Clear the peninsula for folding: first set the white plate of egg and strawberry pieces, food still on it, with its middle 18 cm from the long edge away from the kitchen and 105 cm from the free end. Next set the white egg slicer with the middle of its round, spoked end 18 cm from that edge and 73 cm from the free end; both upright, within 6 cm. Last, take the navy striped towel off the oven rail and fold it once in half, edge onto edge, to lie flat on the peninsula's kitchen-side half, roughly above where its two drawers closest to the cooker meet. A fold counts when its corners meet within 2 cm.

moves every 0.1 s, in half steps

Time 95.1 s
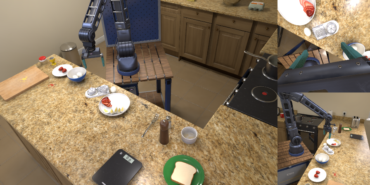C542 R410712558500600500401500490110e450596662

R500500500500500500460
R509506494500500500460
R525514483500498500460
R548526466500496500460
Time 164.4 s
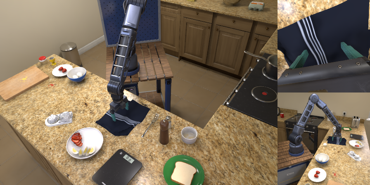C542 R452763492500600500563500578110e488618574

R509506472500480500500
R503506485500458500500
R501506496500434500500
R502506500500416500500
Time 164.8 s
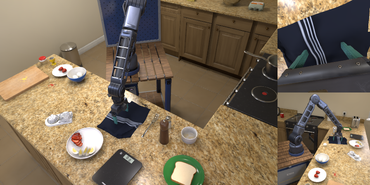C542 R454763487500600500547500588110e487618572

R500506502500404500500
R500508502500400500500
R500506500500400500500
R500506500500400500500
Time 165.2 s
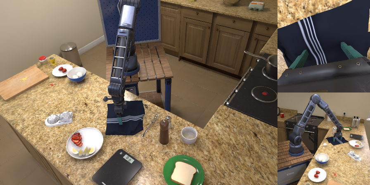C542 R454763487499600500494500600110e479616573

R500506500500400500500
R500508502500400500500
R500506502500406500500
R500506502500418500500
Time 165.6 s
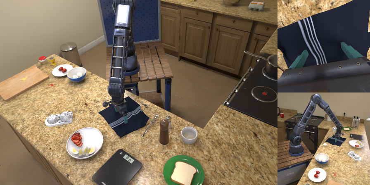C542 R454763487500600500442500581110e472615573

R505506505500440500500
R516506517500464500500
R531506535
R550506556
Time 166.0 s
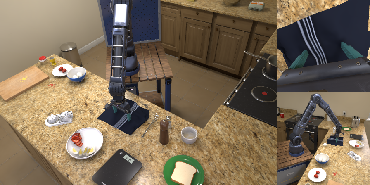C542 R456763489500600499423500563110e469613575

R562506569
R568508578
R569508580
R571508582
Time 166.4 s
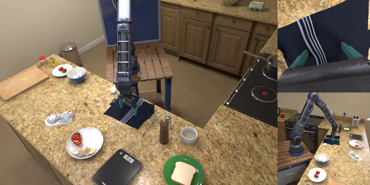C542 R466763501499600499422500563110e472609583

R571508582
R571506582
R571508582
R571508580
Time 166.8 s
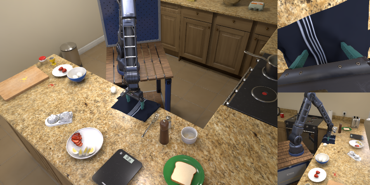C542 R477763514499600499422500563110e475606592

R566506575
R555506565
R540506547
R523506526
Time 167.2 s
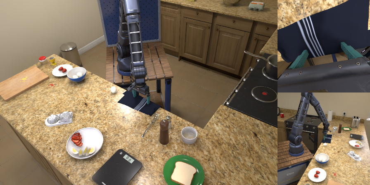C542 R487763525499600499422500563110e477603599

hold
hold
R495508497
R484506483
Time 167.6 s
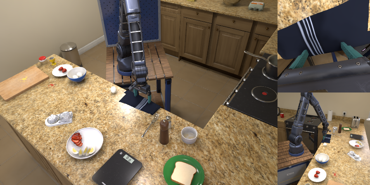C542 R488763526499600499422500563110e478603599

R466506464
R448506441
R433506426
R425506417
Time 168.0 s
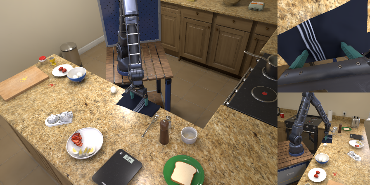C542 R481763518500600500422500563110e476605594

R422506413
R424506411
R424506411498500500500
R424506413
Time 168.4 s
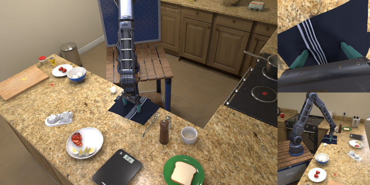C542 R469763504500600500422500563110e473608584

R422506413
R422506413
R427506420
R440506432
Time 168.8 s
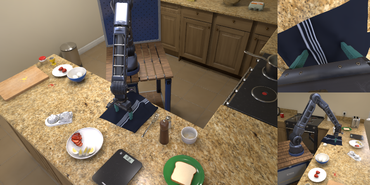C542 R458763491500600500422500563110e469613575

R456506452
hold
R489506488
hold
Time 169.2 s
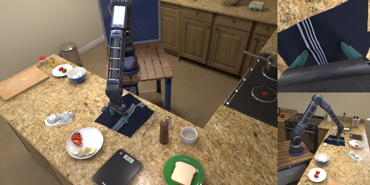C542 R451763483500600500422500563110e467615571

hold
hold
R500482500500500500460
R496466503500496500490
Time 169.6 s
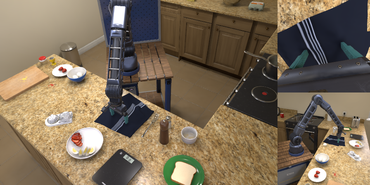C542 R451762483500600500422500563110e467615571

R489460508500486498490
R483468518500472498460
R478480525500462500460
R475490527500456500500
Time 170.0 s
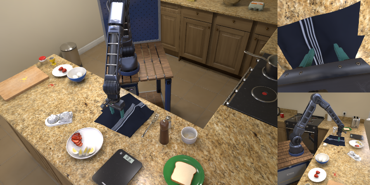C542 R448757486500600499413500550055e464612576

R475496529500456500500
R473498528500454498500
R473498530500454500500
R473498530500454500500
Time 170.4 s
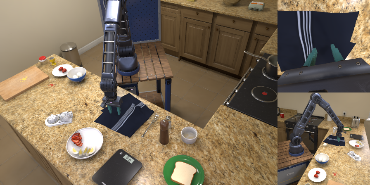C542 R443757491501600499403501525046e459610579

R475496529500456500500
R473498530500456500500
R473498530502454500500
R473498530502454500500
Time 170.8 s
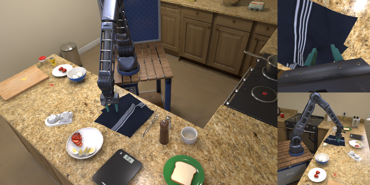C542 R439756496501600500400501499046e455609582

R473498530502454498500
R475498529500454498500
R473498530500456500500
R475498529500456500500
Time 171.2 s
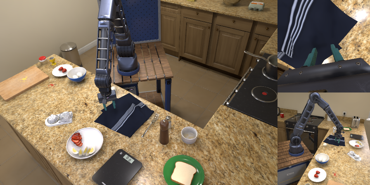C542 R435756501501600500404501473046e450607586

R473498530500456500500
R473498530500454500500
R473498528500454500500
R475500527500456500500
